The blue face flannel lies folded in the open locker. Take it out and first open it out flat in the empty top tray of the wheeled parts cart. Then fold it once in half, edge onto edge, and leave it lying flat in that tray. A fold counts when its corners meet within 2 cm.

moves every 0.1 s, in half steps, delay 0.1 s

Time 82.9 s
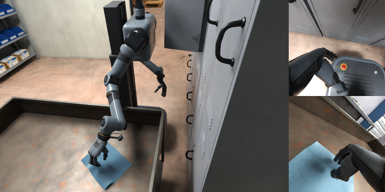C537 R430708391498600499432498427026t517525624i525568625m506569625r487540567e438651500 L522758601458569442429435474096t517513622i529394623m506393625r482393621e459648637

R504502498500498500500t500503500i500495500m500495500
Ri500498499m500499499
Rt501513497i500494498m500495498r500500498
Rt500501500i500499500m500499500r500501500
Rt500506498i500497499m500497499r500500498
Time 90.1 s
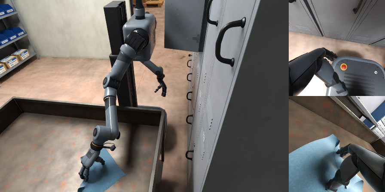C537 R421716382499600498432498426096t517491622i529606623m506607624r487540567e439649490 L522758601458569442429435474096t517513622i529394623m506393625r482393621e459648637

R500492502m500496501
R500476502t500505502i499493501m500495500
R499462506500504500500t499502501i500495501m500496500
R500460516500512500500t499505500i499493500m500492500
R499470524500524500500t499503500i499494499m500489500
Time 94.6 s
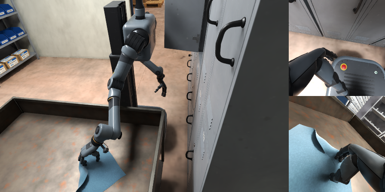C537 R413715396498600499404498473051t517513623i527581624m506581624r487540567e444653492 L522758601457569442429435474096t517513622i529394623m506393625r482393621e459648637

R488510497t501487500i501510500m500511501
R488512499t501483499m500515500
R490512499t500487499i500500501
R490514499t500484498i500503501m500516499
R488514499500500502500t500489498
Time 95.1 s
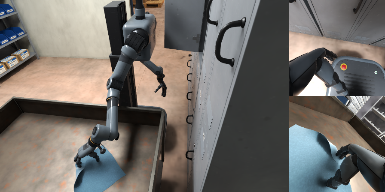C537 R410715395498600499404498473083t518496623i528594624m506595623r487540567e443653491 L522758601457569442429435474096t517513622i529394623m506393625r482393621e459648637

R488514499500500502500t500487496i501509500m500516499
R492514499t500486494i501511498m500516498
R496512500500502502500i501512497
Rt500494497i501508496m500507499
Rt500501500m500501500
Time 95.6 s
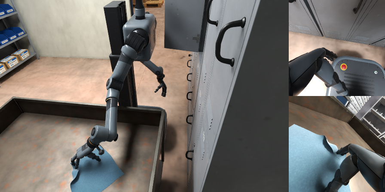C537 R408716394496600499404496473096t517478618i529607623m506616622r487540567e443652490 L522758601458569442429435474096t517513622i529394623m506393625r482393621e459648637

Rt501505502m500498501
Rt500507503i500501500m500496502
Rt500508503i500497501m500494502
Rt500509504i499495502m500493502
Rt500509504i500496502m500493502
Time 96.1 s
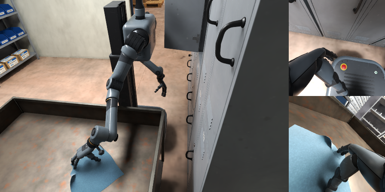C537 R408716394496600499404496473096t517481619i530610621m506615623r487540567e443652490 L522758601458569442429435474096t517513622i529394623m506393625r482393621e459648637

Rt500509504i500498502m500493502
Rt500509503i500499501m500493501
R498512502m500493501
Rt501508502m500494501
Rt501508502m500495501
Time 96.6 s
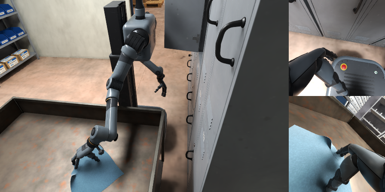C537 R408716394497600499404497473096t516486621i529606623m506608624r487540567e443652490 L522758601457569442429435474096t517513622i529394623m506393625r482393621e459648637

hold
hold
Rt501506502
hold
Rt501505502
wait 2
Rm500498501
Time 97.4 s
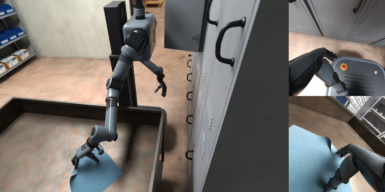C537 R407715394497600499404497473096t517488622i529606623m506606625r487540567e443652490 L522758601457569442429435474096t517513622i529394623m506393625r482393621e459648637

R500510504t500503501m500499500
R500500504t500510503i500496502m500495501r500500499
R498488502t500521504i499490503m500489501r500500497
R496470500t501536503i499482504m500481500
R494462499t501538500i499480504m500480499r500500497
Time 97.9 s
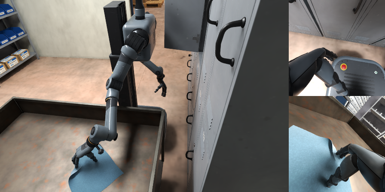C537 R407714394497600499404497473079t517503626i528599626m506598626r487540565e443652490 L522758601458569442429435474096t517513622i529394623m506393625r482393621e459648637

R489470495t501529496i499483501m500485498r500500497
R485482492t499475497i501510497m500501499r500500503
R481488490500502500500t499471498i501510496m500501500
R481492492t499481499i501505497m500496501
R483498496500502500500t500503499i499494499m500488501
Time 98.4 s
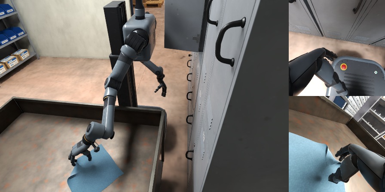C537 R403707392497600499403496474064t517506624i528591625m506583625r487540567e440650489 L522757601458569442429435474096t517513622i529394623m506393625r482393621e459648637

R485500496500502500500t500511500i499489500m500488500
R488502497500502500500t500511500i499488500m500487500
R492504497500502500500t500510500i499489500m500488500
R494504499500502500500t500510500i499488500m500494500
Rt500510500i499488500m500496500
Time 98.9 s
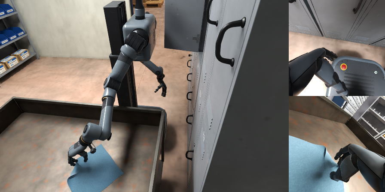C537 R400708391497600499403497476034t517520624i526576625m506565625r487540567e440649487 L522758601458569442429435474096t517513622i529394623m506393625r482393621e459648637

Rt500505499i499493499m500498499
Rt501511497i500494498m500493497r500500499
Rt500502500i500496500m500499500r500499500
Rt500502501r500499500
Ri500498501m500503501r500500501
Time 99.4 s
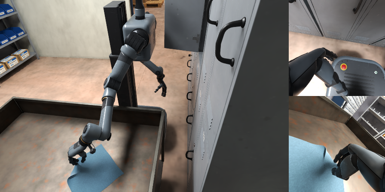C537 R400708392497600499403497476015t517531623i525564624m506560624r487540566e440649487 L522758601458569442429435474096t517513622i529394623m506393625r482393621e459648637

R502502496500504500500t501508498i500497499m500495498r500501499
R507504491500510500500t500503500i500497500m500499500r500501500
R512508482500516500500t501510497i500495499m500496499r500500499
R517514478500522500500t499498501i500501501m500502501r500500501
R519516476500524500500i500500501
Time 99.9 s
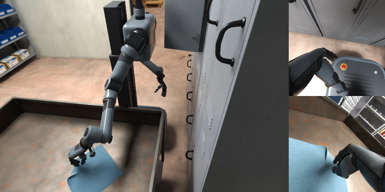C537 R402709389497600500401497485005t518538622i525559624m506558624r487540566e442649483 L522758601458569442429435474096t517513622i529394623m506393625r482393621e459648637

R514522484500518500500m500502501
R507522491500508500500
R504518498i500500499
R500512500i500500499
hold
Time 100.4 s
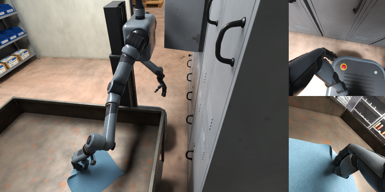C537 R405715386497600500400497496010t517533624i525560625m506561625r487541567e448649474 L522758601458569442429435474096t517513622i529394623m506393625r482393621e459648637

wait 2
R500502500
R500506500
R500510500500502502500
R500512500
R500514502500500500500
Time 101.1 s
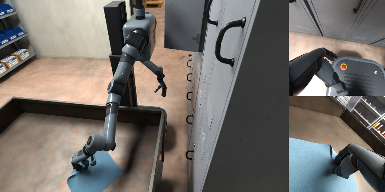C537 R404715386496600500400496496011t516533624i525560624m506560625r487541567e449648474 L522758601457569442429435474096t517513622i529394623m506393625r482393621e459648637

R500512502t501498500i500502500m500502500
R494512503t502493500i501506500m500507500
R490512501t501496500i500502500m500504500
R486512502500500498500t502491500i501506500m500508500
R486512500i500502500
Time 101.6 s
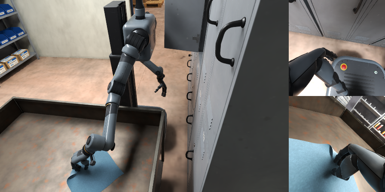C537 R403715386497600499400497496018t516529623i525564624m506565624r487541567e448648474 L522758601457569442429435474096t517513622i529394623m506393625r482393621e459648637

R484512502502500498500t502489500i501509501m500511500
R484510502t502493500i501506500m500507500
R484510502t501489500i501512500m500511500
R486510502t501492500
R486512502t501488500i501515500m500512500
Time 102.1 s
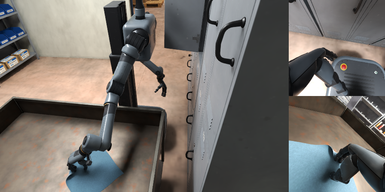C537 R400715386498600499400498496042t518517623i526573624m506577624r487541567e447647473 L522758601457569442429435474096t517513622i529394623m506393625r482393621e459648637

R484510502i501512500
R484512502t501487500i501516500m500513500
R486512500t500491500
R486512502t500488499i501514499m500513500
R486514502500502502500m500511500
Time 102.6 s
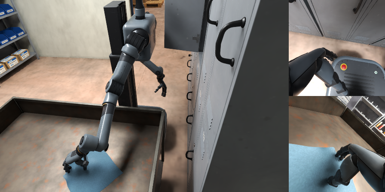C537 R396715385498600500400498496075t517501623i528594624m506591623r487541567e446645471 L522758601457569442429435474096t517513622i529394623m506393625r482393621e459648637

R488514501t500487499i500504500m500515500
R488514501500500504500t501484498i500503501m500520499
Rt501481495i500503501m500524497
R498512502t501485494i500504500m500514498
Rt501493496i500505499m500498502
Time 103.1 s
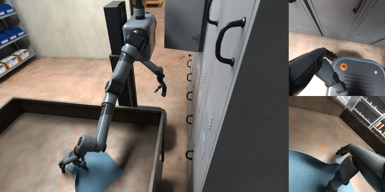C537 R393717385497600499400497496096t518478618i529603624m506618621r487541567e446645470 L522758601458569442429435474096t517513622i529394623m506393625r482393621e459648637

Rt500499499m500490503
Rt500504501m500490502
Rt500507503m500492502
Rt500508504m500494502
Rt500509505m500494502
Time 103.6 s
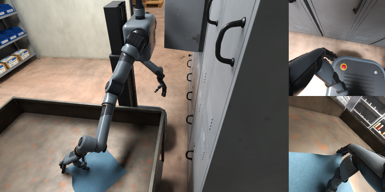C537 R393716385496600499400496496096t518478617i529607623m506609624r487541567e447645470 L522758601458569442429435474096t517513622i529394623m506393625r482393621e459648637

R500506502t500510505
Rt500510504m500496501
Rt500510503
Rt500510503
Rt500509503m500498500
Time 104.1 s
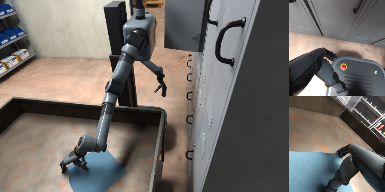C537 R393716385497600499400497496096t517485621i529607623m506606625r487541567e446645470 L522758601458569442429435474096t517513622i529394623m506393625r482393621e459648637

Rt500508503m500499500
hold
Rm500502499
hold
R498504504t501507502
R497496504i500499500
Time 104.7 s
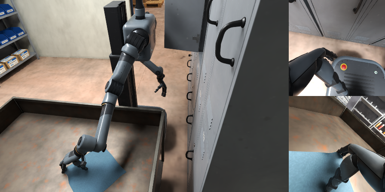C537 R393716385497600499400497496096t517487622i529607623m506606624r487541567e446645470 L522758601458569442429435474096t517513622i529394623m506393625r482393621e459648637

R492480503502498502500
R492462501500496502500t500505501i500498501m500498500
R494446501500490502500t500498500
R502440504500484500500i500497501m500497500
R531452508502476500500
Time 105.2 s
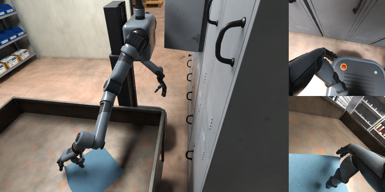C537 R392706386496600500401496491095t517493624i529605624m506605624r487541567e441645476 L522758601458569442429435474096t517513622i529394623m506393625r482393621e459648637

R564472516502468500500t499500500i500497500m500497500
R583486520502464498500i500498500
R589490522502462498500t500503500i500497500m500497500
R591492521500462498500t500506502i500498501m500497501r500500499
R593494521500462498500t500502500i500498500e498510555
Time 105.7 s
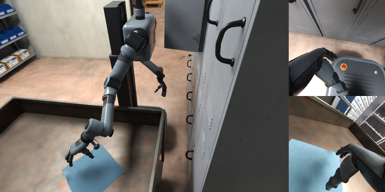C537 R408700390497600500407497464091t517493624i528600625m506601624r487541567e440650490 L522758601458569442429435474096t517513622i529394623m506393625r482393621e459648637

R593494521502462498500t500505501i500497501m500497501e496506547
R591494521502464498500t500513502i500493501m500493500r500500498e499506540
R577494517502470498500t500500499i500500499m500501500r500500501
R558496513502476498500t500509501i500496501m500496500r500500499
R531500506t500493498i500502499m500501499r500500501
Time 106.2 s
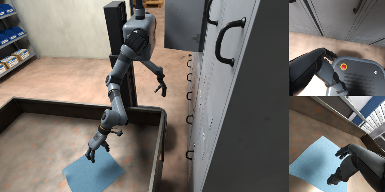C537 R433697396498600499425498434077t517502625i528595625m506597625r487541566e440652503 L522758601458569442429435474096t517513622i529394623m506393625r482393621e459648637

R510500503500496498500t500495499
R502500500m500502500
hold
R498502500t500501500i500499500m500498500
R494514497t500505501i500497501m500497500
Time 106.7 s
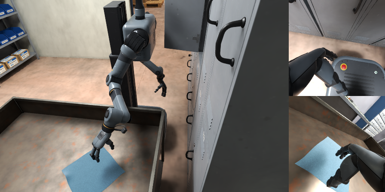C537 R436698396499600499428499431082t517498624i528596625m506597625r487541566e440653504 L522758601458569442429435474096t517513622i529394623m506393625r482393621e459648637

R487530495t500501500i500499500m500499500
R481548494502502500500t500505500i500496500m500497500
R477558493t500498499i500500499m500501500
R481554494i500501500m500501500
R490544499m500501500
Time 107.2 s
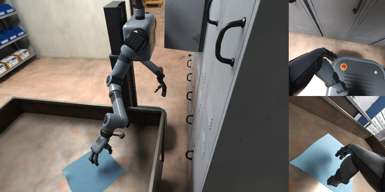C537 R431709395500600501427500432076t517501624i528593625m506594625r487541566e442653502 L522758601458569442429435474096t517513622i529394623m506393625r482393621e459648637

R496528500t500499500
R500516500
R502508500
hold
hold
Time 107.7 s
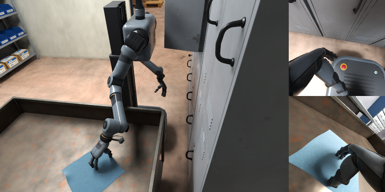C537 R431714395500600500427500432079t517499624i528594625m506595625r487541566e443654501 L522758601458569442429435474096t517513622i529394623m506393625r482393621e459648637

hold
Re512506501
Re547524502
R500500498e579538501
R500500500e592540495
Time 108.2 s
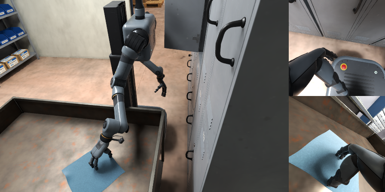C537 R431714395500600500427500432079t517499624i528594625m506595625r487541566e447656502 L522758601458569442429435474096t517513622i529394623m506393625r482393621e459648637

Re593532489
Re595524483
Re594516477
Re593508471
Re592500463
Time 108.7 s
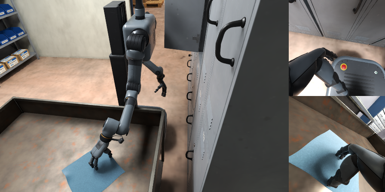C537 R430714395500600500427500432079t517499624i528594625m506595625r487541566e477664496 L522758601458569442429435474096t517513622i529394623m506393625r482393621e459648637

Re590494457
Re585486454
Re580476448
Re576468443
Re571462437
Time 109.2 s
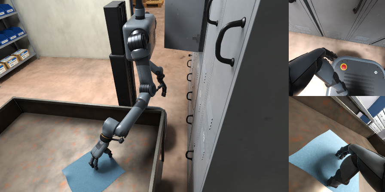C537 R431714395500600500427500432079t517499624i528594625m506595625r487541566e495661486 L522758601458569442429435474096t517513622i529394623m506393625r482393621e459648637

Re565454434
Re556446431
Re546440430
Re538434429
R498498500500502500500e526432432
